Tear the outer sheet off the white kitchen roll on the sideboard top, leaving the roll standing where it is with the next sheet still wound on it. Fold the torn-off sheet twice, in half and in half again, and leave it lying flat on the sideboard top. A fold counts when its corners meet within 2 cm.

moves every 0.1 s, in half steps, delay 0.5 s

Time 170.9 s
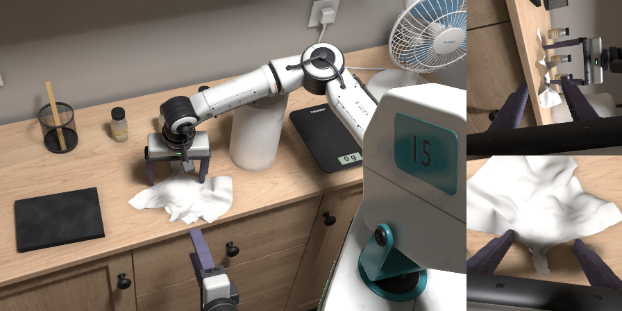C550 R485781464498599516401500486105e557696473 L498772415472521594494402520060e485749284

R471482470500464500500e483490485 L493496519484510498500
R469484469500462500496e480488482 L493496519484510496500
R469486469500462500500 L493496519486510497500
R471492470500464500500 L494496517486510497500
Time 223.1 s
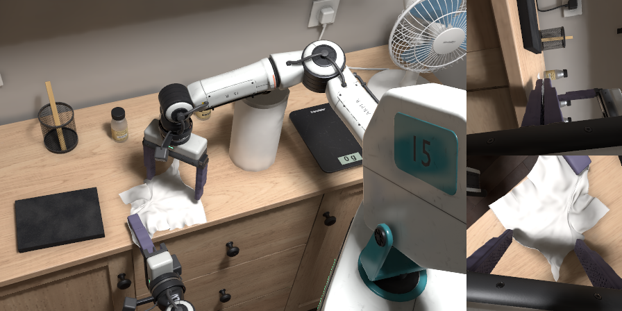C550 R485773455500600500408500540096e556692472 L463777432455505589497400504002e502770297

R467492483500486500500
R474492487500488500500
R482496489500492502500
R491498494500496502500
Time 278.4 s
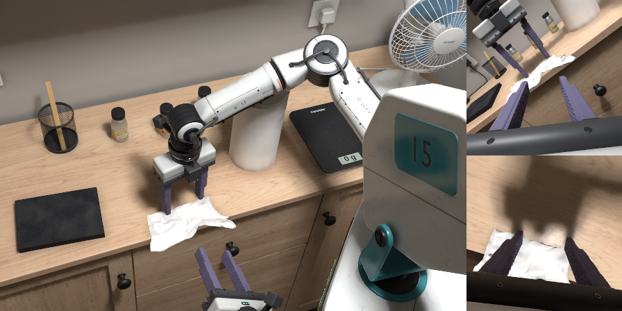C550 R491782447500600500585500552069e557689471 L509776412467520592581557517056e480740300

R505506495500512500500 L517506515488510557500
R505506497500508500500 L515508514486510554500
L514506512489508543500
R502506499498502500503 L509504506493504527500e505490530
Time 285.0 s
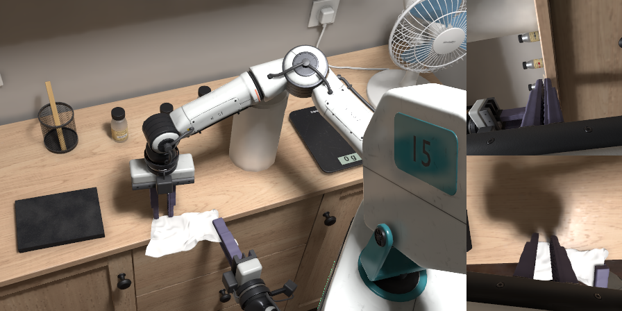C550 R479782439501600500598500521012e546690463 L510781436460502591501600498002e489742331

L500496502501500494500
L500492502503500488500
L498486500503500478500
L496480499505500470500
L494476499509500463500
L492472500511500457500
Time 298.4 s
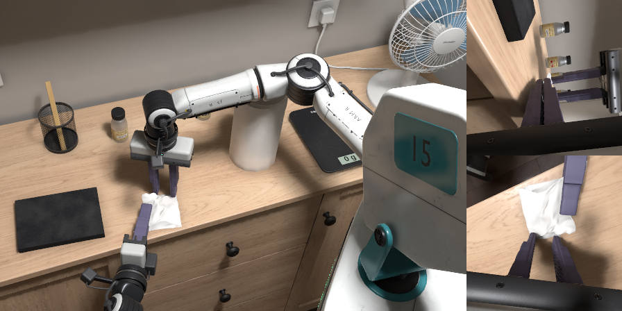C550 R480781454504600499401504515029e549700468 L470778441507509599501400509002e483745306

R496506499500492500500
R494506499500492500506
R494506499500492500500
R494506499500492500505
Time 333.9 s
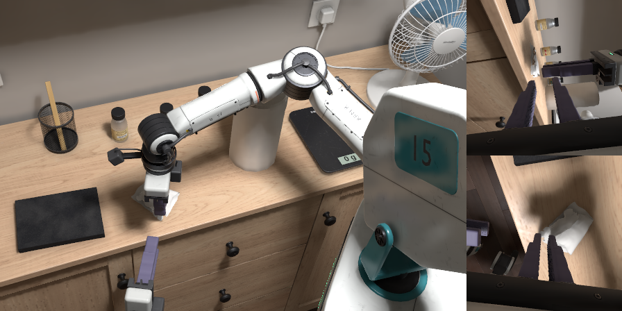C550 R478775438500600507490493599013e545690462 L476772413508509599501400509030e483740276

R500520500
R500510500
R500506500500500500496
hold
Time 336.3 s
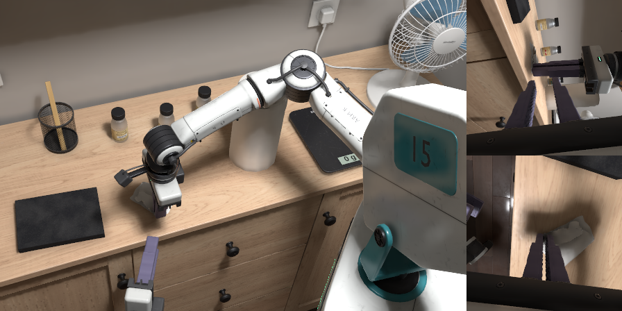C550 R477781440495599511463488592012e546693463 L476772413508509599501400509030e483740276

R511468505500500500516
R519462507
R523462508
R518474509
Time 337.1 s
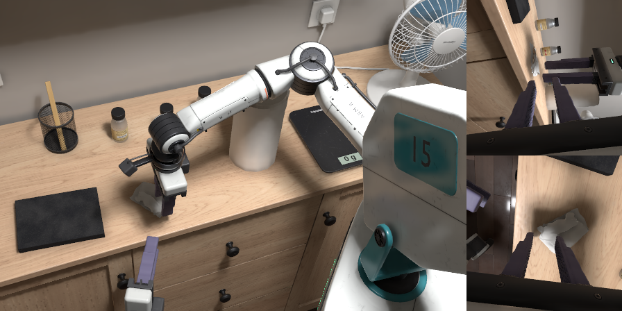C550 R481772442495599511463488592040e550688466 L476772413508509599501400509030e483740276

R500500500
R500498500500500500512 L500498498500500500512
R500488498 L501494490
R503474495500500500524 L497486479500498500524
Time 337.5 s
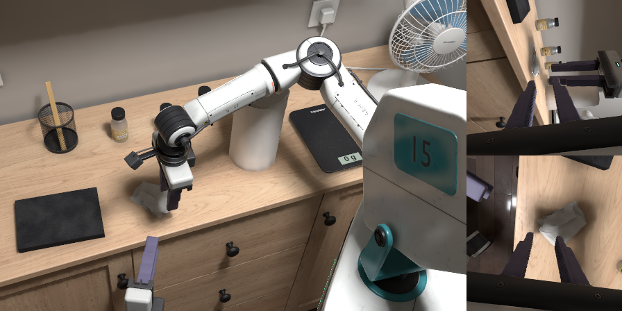C550 R482770442495599511463488592040e552687467 L476772413508509599501400509030e483740276

R505456489 L497476464
R506440485500500500506e506466491 L498466450500500500529
R506430485 L498462444
R506434485 L497464446
R505450489 L498474458
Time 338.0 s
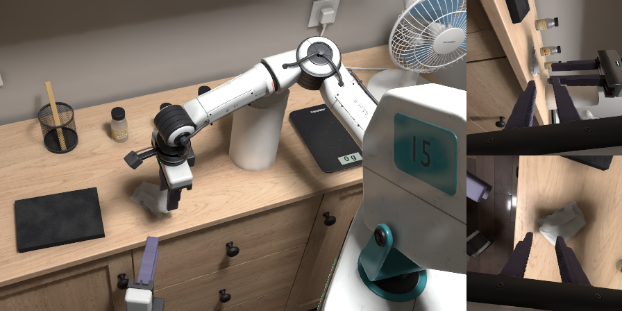C550 R482769442495599511463488592051e552687466 L476771412507509599501400509030e483740275

R502466492 L496482474
R501484496 L499492487
R500496500 L501498496
hold
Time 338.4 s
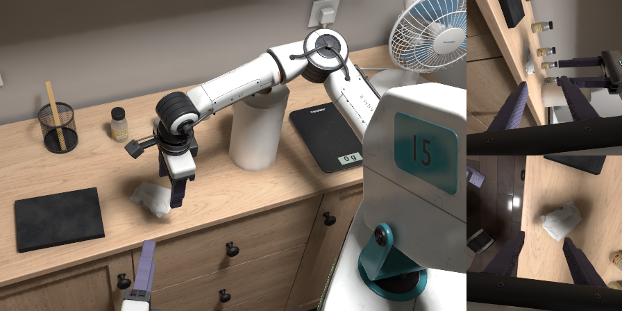C550 R484755439495599512463487592070e554679465 L476763401506509599501400509060e486731263

hold
hold
hold
hold
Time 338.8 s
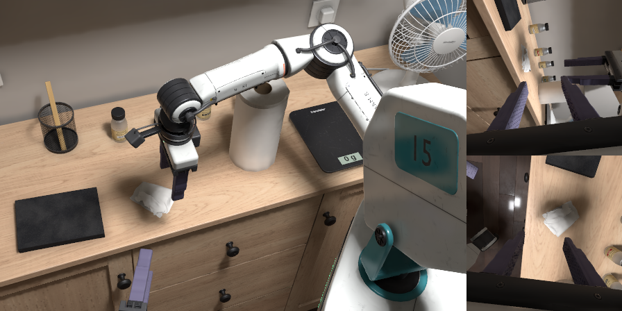C550 R484749437495599511463487592070e554677464 L475760396507509599501400509060e486729260

L498500501
hold
hold
hold
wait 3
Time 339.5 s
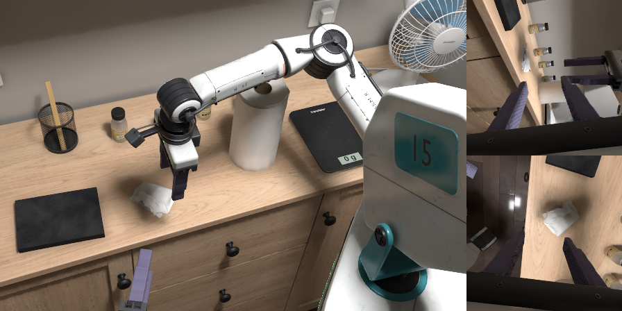C550 R484749438495599511463488592070e554677464 L475760396507509599501400509060e486729260

hold
hold
hold
hold
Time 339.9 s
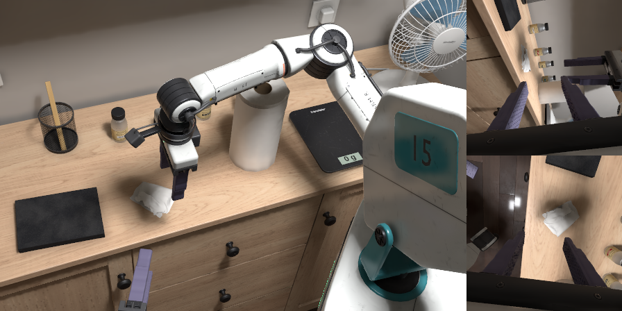C550 R484749438495599511463488592070e554677464 L475760396507509599501400509060e486729260

hold
hold
hold
hold
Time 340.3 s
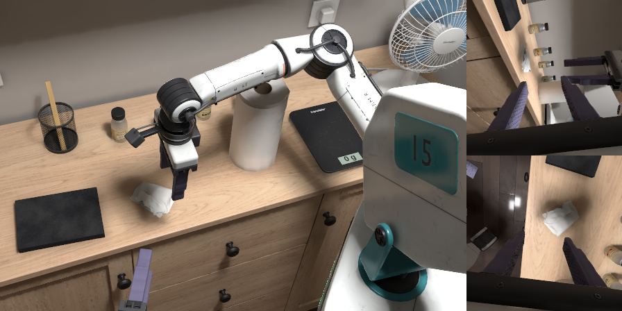C550 R484749438495599511463488592070e554677464 L475760396507509599501400509060e486729260

done
